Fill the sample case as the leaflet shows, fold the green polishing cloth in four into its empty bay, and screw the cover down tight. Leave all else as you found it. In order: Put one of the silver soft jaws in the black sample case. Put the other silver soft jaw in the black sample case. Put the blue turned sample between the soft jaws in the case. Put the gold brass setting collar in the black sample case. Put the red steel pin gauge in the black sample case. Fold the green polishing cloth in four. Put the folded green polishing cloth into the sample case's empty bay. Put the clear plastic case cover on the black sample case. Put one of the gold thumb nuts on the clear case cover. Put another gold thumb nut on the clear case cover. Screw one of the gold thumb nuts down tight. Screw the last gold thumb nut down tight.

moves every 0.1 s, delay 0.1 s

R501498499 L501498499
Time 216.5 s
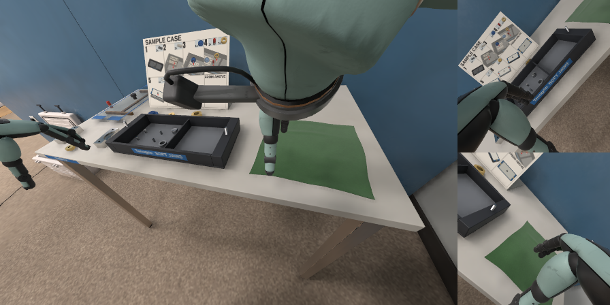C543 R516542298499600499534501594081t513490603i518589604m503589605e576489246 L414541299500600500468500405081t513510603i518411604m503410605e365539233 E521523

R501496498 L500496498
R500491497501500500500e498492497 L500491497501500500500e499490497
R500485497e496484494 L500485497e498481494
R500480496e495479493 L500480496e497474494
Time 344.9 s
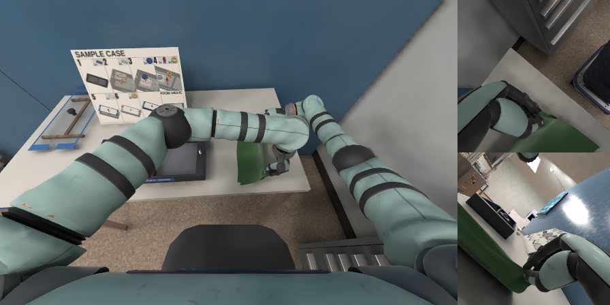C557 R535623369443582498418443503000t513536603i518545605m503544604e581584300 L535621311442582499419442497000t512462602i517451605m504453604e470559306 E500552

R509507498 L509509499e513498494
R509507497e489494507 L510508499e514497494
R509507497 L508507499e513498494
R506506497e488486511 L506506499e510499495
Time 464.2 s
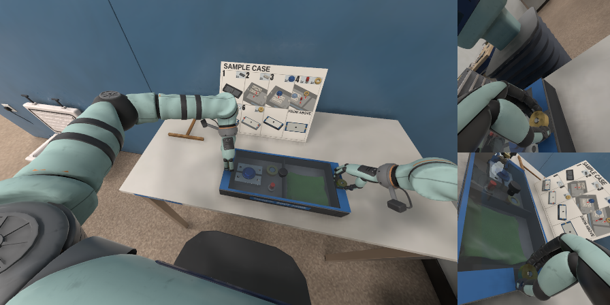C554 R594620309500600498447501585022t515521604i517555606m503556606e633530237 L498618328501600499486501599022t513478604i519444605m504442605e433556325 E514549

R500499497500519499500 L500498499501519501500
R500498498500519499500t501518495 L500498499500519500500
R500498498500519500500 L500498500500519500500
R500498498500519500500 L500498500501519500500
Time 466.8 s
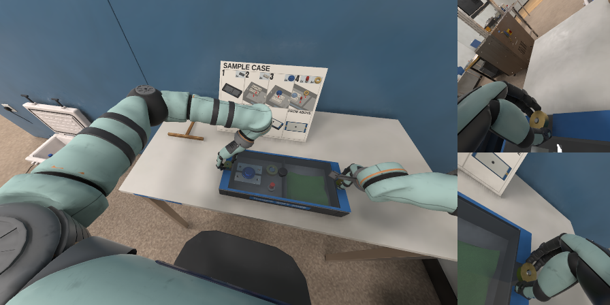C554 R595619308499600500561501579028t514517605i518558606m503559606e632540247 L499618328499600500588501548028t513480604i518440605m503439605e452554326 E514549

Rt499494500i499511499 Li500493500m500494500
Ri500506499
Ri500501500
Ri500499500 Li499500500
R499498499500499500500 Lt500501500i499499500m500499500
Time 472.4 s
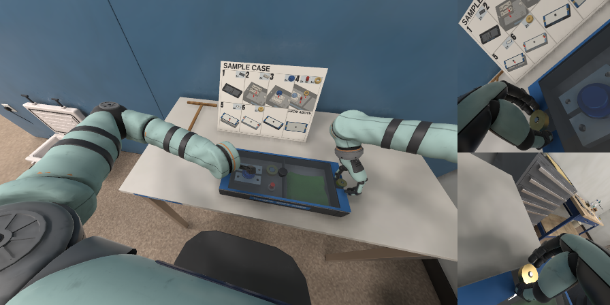C554 R594620307501600501539501408034t513517604i517563605m503565605e617544273 L499618326500600500503500400034t513483604i518437605m503435605e428562322 E514549

Rt500504500i500495500m500495500 Lt500497500i500505500m500505500
Rt500499500i500495500m500495500 Lt500496500i500505500m500505500
Ri500495500m500495500 Lt500496500i500499500m500505500
Ri500495500m500495500 Lt500501500i500499500m500505500
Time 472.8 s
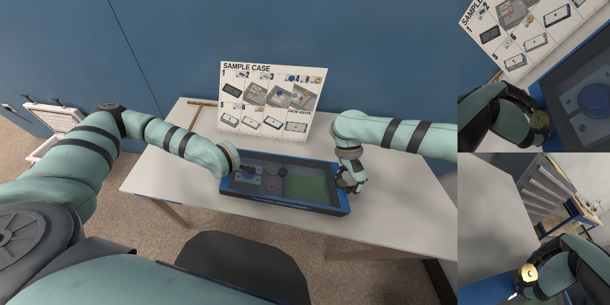C554 R594620307501600501539501408027t513518605i517558605m503558605e617544273 L499618326500600500503500400026t513480604i518441606m503441605e428562322 E514549

Ri501500500m500495500 Lt500496499i500505499m500501499
Rt500506499i500497499m500499499 Lt501489497i500510498m500503498
Rt501514497i500492497m500497498 Lt501485496i500512497m501505498
Rt501516497i499490497m500496498 Lt501487497i499510498
R499498499501501500500t501514497 L499499498500501500500t501487497
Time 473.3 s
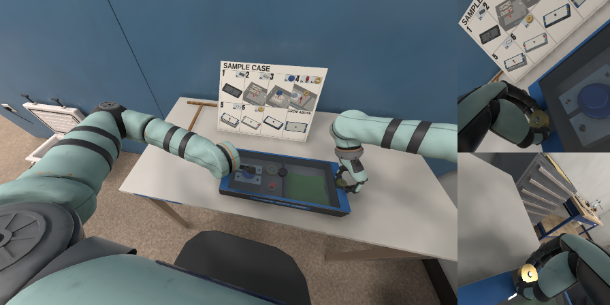C554 R594620307501600501539501408024t513519604i518555605m503555605e617544273 L499618326500600500503500400023t513478604i518442605m503442605e428562322 E514549

R499498499501508500500m500494498 L499498498500508500500
R499498499500516500500t501514497i500490497 L499498498500515500500t501486496i499511497m500506498
R499498498500519500500 L499499499500518500500t501485496i499512497
R500498498500519500500i500489497m501494498 L499499499500519500500t501483495i500514496m500507498
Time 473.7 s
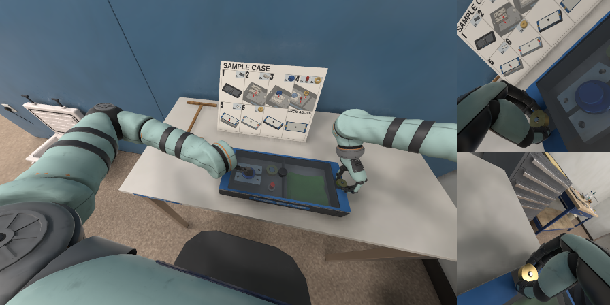C554 R594620307501600501527501404023t513520604i518555605m503555605e617544273 L499618325500600500491500400023t513478604i518442606m504442605e424563321 E514549

R500498499500519500500t501515496 L499498499500520500500t501482494
R500498499500519500500t502516496 L499498498500520499500
R499499498500519500500 L499498498500519499500
R499499498500519500500t503517496i499489497 L499498498500519500500
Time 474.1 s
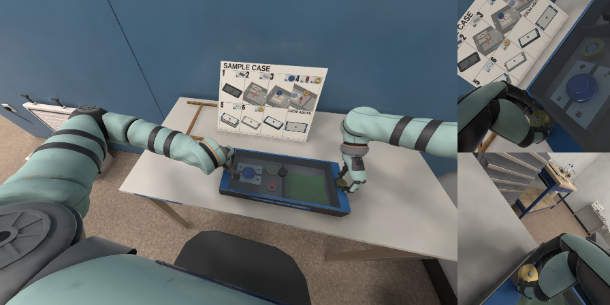C554 R594620307501600501498501400022t512519604i519554605m503555605e618544272 L498618325500600500462500407022t514477604i519443606m503443605e416562319 E514549

R500499498501519500500t503518495m500493498 L499498498500519500500
R500499498501519500500i498489496 L499499498500519500500e488490496
R500499498500519500500t503519495i498488496 L499499498500519500500
R500499498500519500500t503520494m501493497 L499498498499519500500
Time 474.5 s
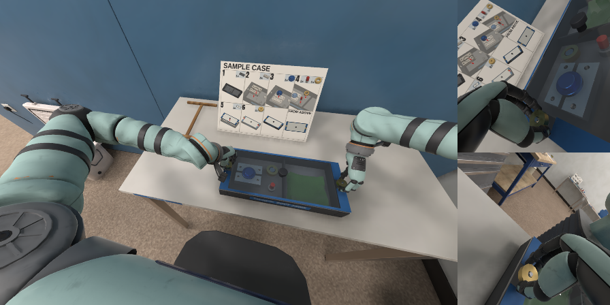C554 R593620307502600501468502405022t512519604i518554605m503555605e621544269 L498618325499600501437500422022t514477604i519443606m503443605e411559316 E514549

R500498499500519501500 L499498499499519499500
R500498499500518501500 L499498498500519499500
R500498498501518500500e505497493 L499498498500519500500
R500498498501519500500 L499499498499519500500
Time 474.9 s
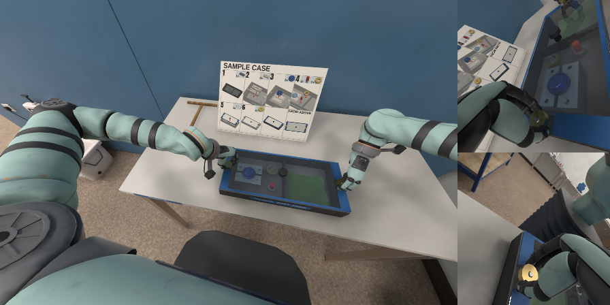C554 R593620307501600500443501418022t512520604i517554605m503555605e623544265 L498618325500600501417501444022t513477604i519443606m503442606e407555315 E514549

R500498498500519500500 L500499498500519500500
R500499498500519500500 L500499498500519500500
R500499498500519500500 L499498498499519501500
R500498498500519500500 L499498499500518501500
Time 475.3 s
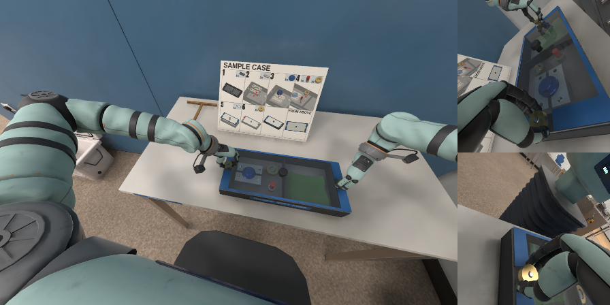C554 R593620307502600500421501439022t512520604i517554605m504555605e626542260 L498618325500600500404500471022t513477604i519443605m503442606e406549315 E514549

R500498498501519500500 L499499499500519500500m501508497
R499499498501519500500 L499499498500519500500
R500499498500519500500e504496491 L499499498500519500500
R500498498500519500500 L498498498500520500500
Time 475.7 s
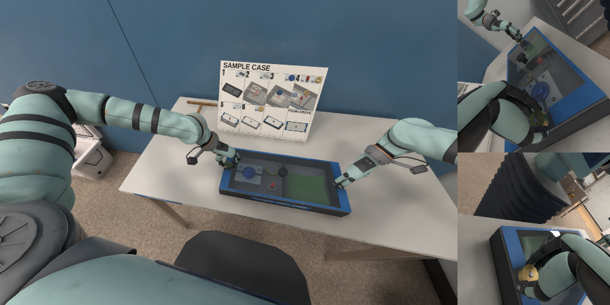C554 R593620307502600500407501464022t512520604i517554605m504555605e629542255 L497618326500600500400500499022t513477604i519443605m503442605e408546316 E514549

R500499498501519500500 L498498498500520500500
R500499498501519500500 L499498498500519500500
R499499498500519500500 L499499498500519501500
R499499498500519500500 L498499498500519501500
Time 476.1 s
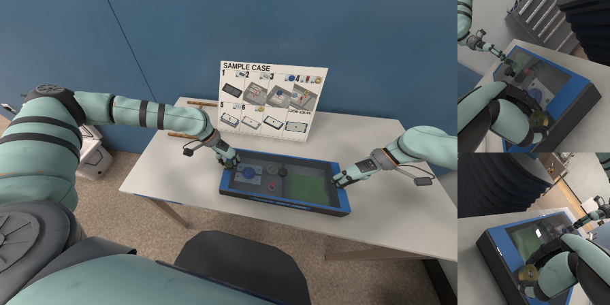C554 R593620308501600499400501493022t512520604i517555605m504556605e631540249 L497618326501600500404501529022t512477604i519443605m503442605e410549317 E514549

R499498498500518500500 L498498498501519500500
R499498498500518500500t504519494i500487495m500492497 L499498498501519500500
R499498498501519500500 L498498499500519500500
R499498497501519500500e503492491 L498498499500520501500
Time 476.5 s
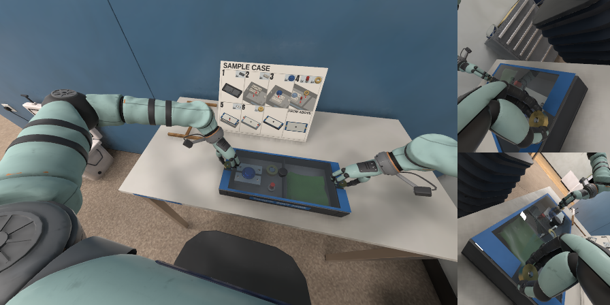C554 R593620308501600499402501522022t512520604i518555605m503556605e633538243 L497618326500600500416500555022t512477604i519444605m503442605e414552319 E514549

R499498497500519500500 L499499499500520501500
R499498498500519500500 L499499499500519500500t504482494
R499498498500519500500 L499498498501519500500e516500506
R499498498500519500500 L499498498501519501500
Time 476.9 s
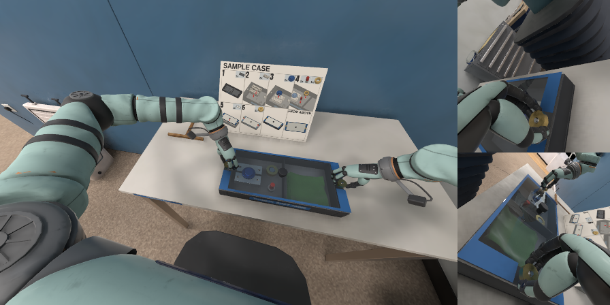C554 R593620308500600499413501550022t513521604i519555605m503556605e633535239 L497618327500600499437501577022t513477604i519444605m503442605e420554321 E514549

R499498497500519500500 L499498498500519501500
R499498497500519499500 L498498498500519500500
R499498498500519499500 L498499498501519500500
R499498497500518499500t503517495i498485495m501491497e496487506 L498499499501519500500
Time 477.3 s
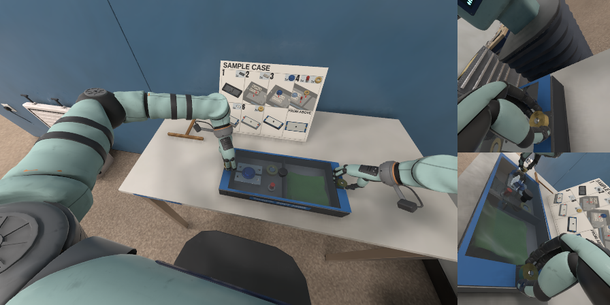C554 R594620308500600498432501573022t513521604i519555605m503556605e633531237 L497618327500600499462501592022t513478604i519444605m503443605e427554323 E514549

R498498497500518500500 L498499499500519501500
R498498498500519500500 L498499498501519501500
R499498498500519499500 L498499498501519500500
R499498498501519499500 L498498499500519500500
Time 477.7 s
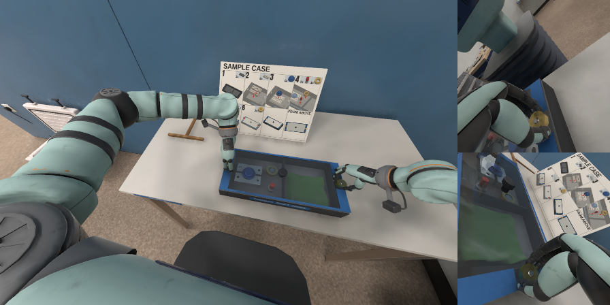C554 R594620308499600498455501589022t514521604i518555605m503556605e633529237 L497618327500600500490500600022t514478604i519444605m503443605e434555325 E514549

R499498498501519499500 L497498499501519501500
R499498498500519500500 L498498498501519501500
R499498498500519500500 L498498498500519500500
R498498498501519499500 L498498498501519500500
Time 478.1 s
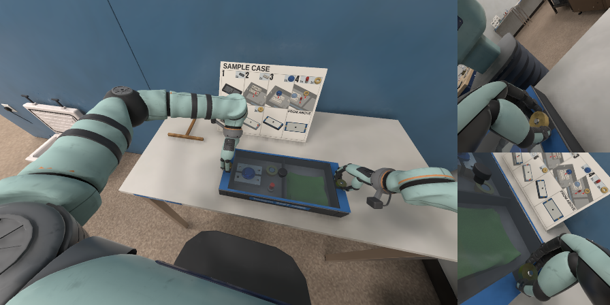C554 R594620308499600499483501599022t514521604i518556605m503556605e634534234 L497618327500600499520501598022t514478604i519445605m503443605e440554325 E514549

R498498498501519499500 L498498499501519501500
R498498498500519499500 L498498499501519501500
R499498498500519499500 L498498499501519500500
R499498498500519500500 L498498499500519500500
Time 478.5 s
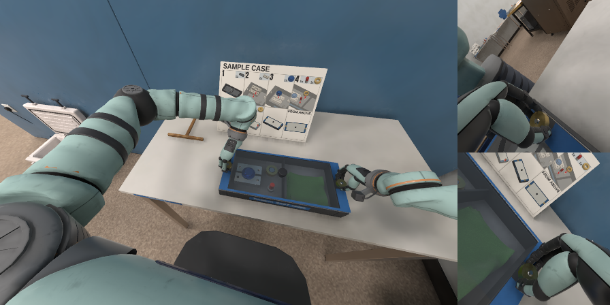C554 R594620308499600499513501599022t515521604i518556605m503556605e634537237 L497618328500600500547500588022t515479604i519445605m503444605e445554326 E514549

R498498498500519500500t500517495 L498498499500519500500t500480494i498512496m501505498
R498498498500519499500 L499498499501519500500
R499498498500519499500 L499498499501519500500
R499498498500518499500 L499498499501518500500
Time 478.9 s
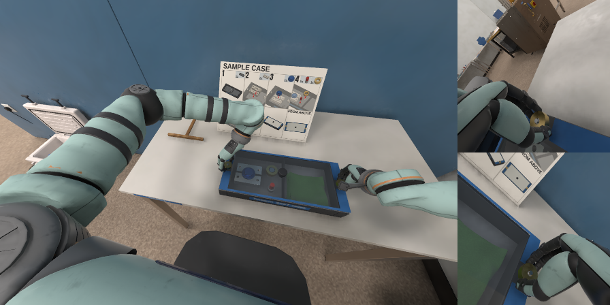C554 R594620308498600500541501591022t515521604i518556605m503556605e633539241 L498618328500600499571500571022t515478604i518444605m503443605e449553326 E514549

R498498498500511499500 L499498499501511500500
hold
hold
R499498498500500500500 Lt499481494i500512496
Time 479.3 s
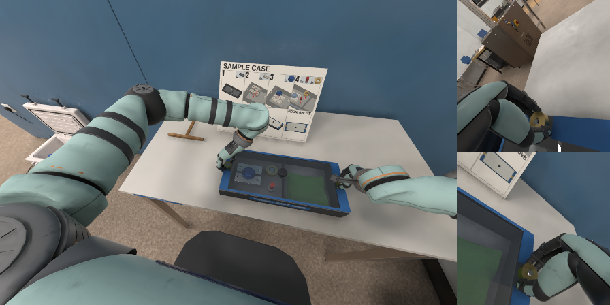C554 R595620308499600500556501583022t515521604i518556605m503556605e632541245 L498618328500600500582500557022t515478604i517444605m504443605e451553326 E514549

hold
Rt499517495 L498498498
hold
R498498498
hold
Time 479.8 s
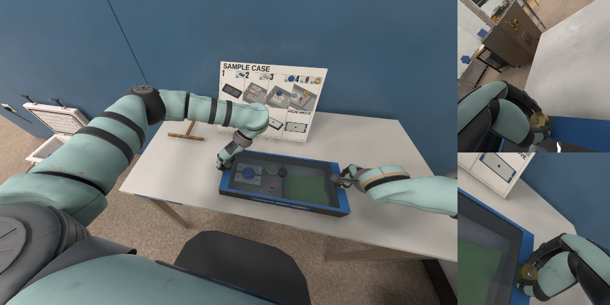C554 R595620308498600500556501583022t514521604i518555605m503555605e632541245 L498618328500600500582500557022t514479604i518445605m504443605e451553326 E514549

hold
Rt500509498i499492498m500496499 Lt499490497i500506498m500503499
Rt501500500i500499500m500499500 Lt499500500i500501500m500501500
Rt500499500i500501500m500501500 Lt500501500i500499500m500499500
Rt500498500i500501500m500502500 Lt500501500i500498500m500498500
Rt499498500i500501500 Lt500501500i500498500m500497500
Rt500497500i500502500m500502500 Lt500502500i500497500m500497500
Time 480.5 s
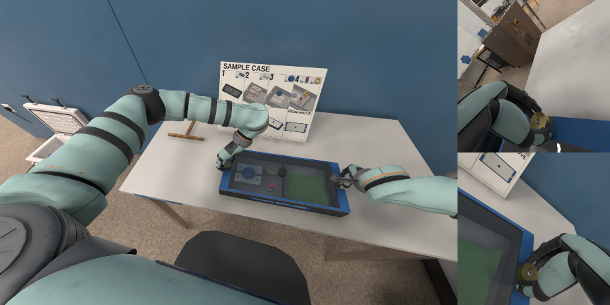C554 R595620308499600500556501583026t514519604i518558606m503558606e632541246 L498618328500600500582500557026t514481605i518443605m504442605e451553326 E514549

Rt499492500i500509499m501509499 Lt499508500i500491500m500492500
Ri499511499m501512499 Lt499509500i500491500m500492500
Ri499508499m500508499 Lt499506500i500493500
Ri500502500m500503500 Lt499502500
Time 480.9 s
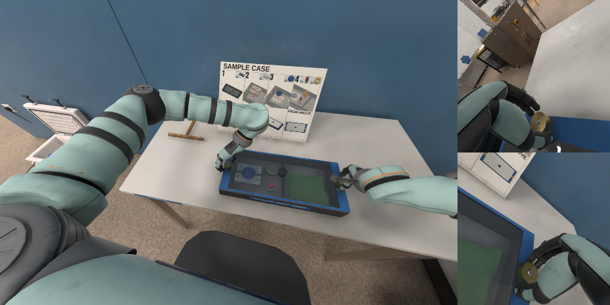C553 R594620308499600500556501583040t514513604i518566605m504565605e632541246 L498618328500600500582500557039t514487605i518436605m504435605e451553326 E514549

Rm500499500
hold
R500498499500498500500t499499500i500501500m500500501e500496500 L499499499500498500500i500499500m500499500
R500498498500493500500i500501500m500501500 L499499498500493500500
R500498498500487500500 L499499498500488500500i500499500
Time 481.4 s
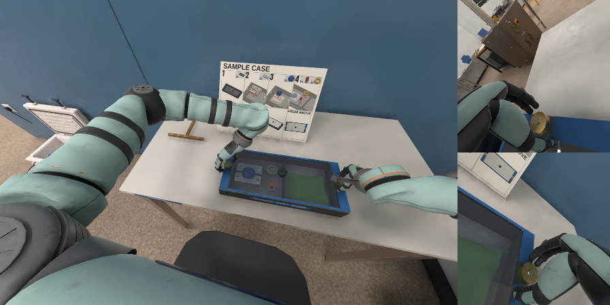C554 R595620308499600500555501584044t513511604i518568605m504568605e632540246 L498618328500600500581500558044t513490605i518433605m503432605e451553326 E514549

R500498498500482500500 L499498499500483500500
R499498499500475500500 L499499499500476500500
R499498499500467500500 L499499499500469500500
R499499499500462500500 L499499499500466500500
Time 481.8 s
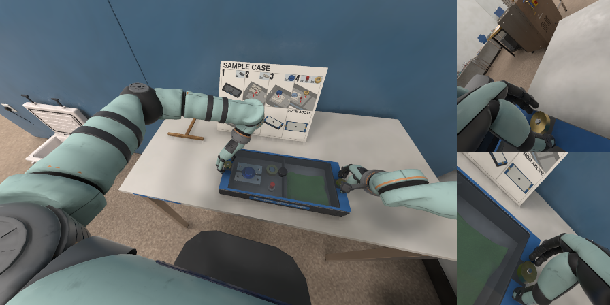C554 R595620308499600499529501596046t512510604i518569605m503569605e634538239 L498618327500600500563500578045t513490605i518432605m503432605e448553326 E514549

R499499499500461500500e500487491 L498499500500465499500e479500499
R500498499500466500500 L498498500500469499500
R499498500500474501500 L499499500500476500500
R499499499500479501500e495485511 L499499499500481500500
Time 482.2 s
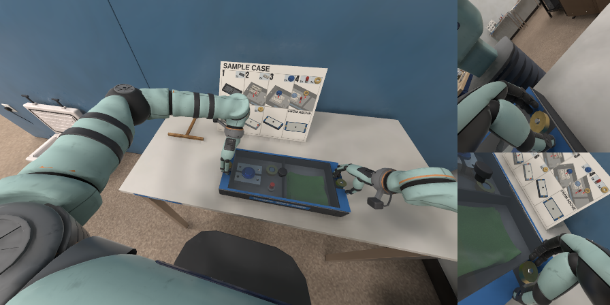C553 R595620308500600499474501597046t512510604i518569605m503569605e634533234 L497618328500600500516500599045t513490605i518432605m503432605e440553326 E514549

R499499499500480500500 L499499499500482499500
R500499500500480499500e495491514 L498499499500482499500
R500498500500480499500 L498498499500482499500
R498499498500480500500 L499498499500482500500
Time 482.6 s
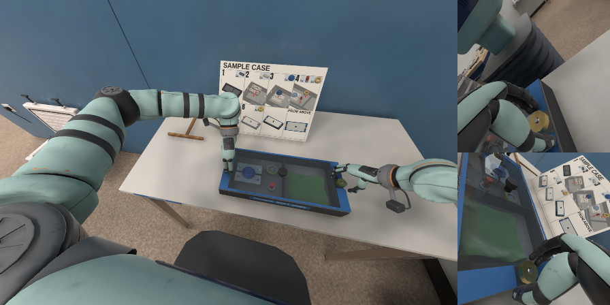C554 R595620309500600499445501584046t512510604i518569605m503569605e632527239 L497618327500600500487500599045t513490605i518432605m503432605e433554325 E514549

R498499498500479500500 L500499498500481500500
R498498499500473500500 L499499499500476500500
R498498499500466501500 L499498499500470499500
R498498499500463501500 L499498499500466499500e473497492
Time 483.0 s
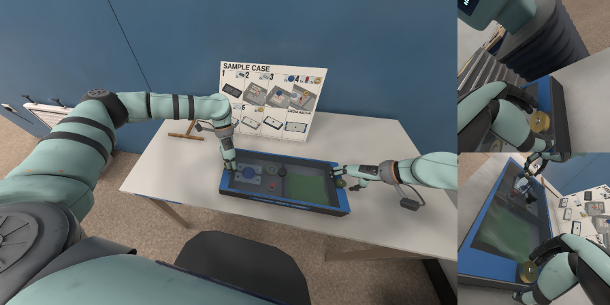C553 R594620309501600499420502560046t512510604i518569605m503569605e633534239 L497618327499600500456499590045t513490605i518432605m503432605e426555324 E514549

R498498500500461500500 L498498499500464499500
R498498500500461499500e492509530 L498499499500465499500
R499498500500462499500 L499498499500465499500e480488492
R500498500500462499500 L499498499500464500500
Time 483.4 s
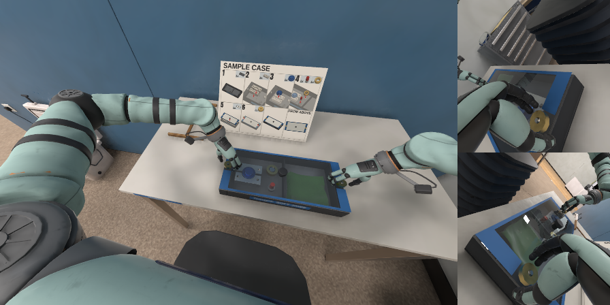C554 R593620308501600500400501505046t512510604i518569605m503569605e632540247 L497618327500600500416499554045t513490605i518432605m504432605e415552319 E514549

R500498499499461499500 L498499499500464500500
R499499499499461499500 L499499498500465500500
R499499499500461499500 L499498497500465500500
R499499499500461499500e484501527 L499499498500465500500
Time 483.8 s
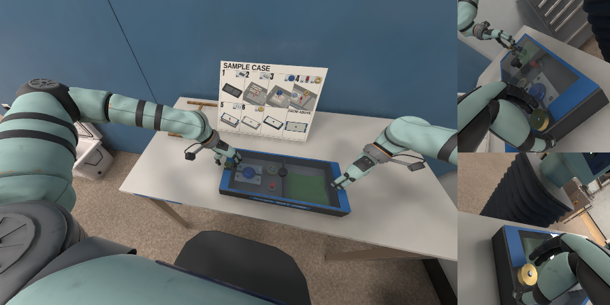C554 R593620308501600500415501448046t512510604i518569605m503569605e627543259 L497618326499600500400499502045t513490605i518432605m504432605e409544317 E514549

R499499499500462498500 L500499499501465499500
R500498499500462498500 L500499500501464499500
R500498499500461498500 L500498500501463500500
R500498499500461498500 L500498500501464500500
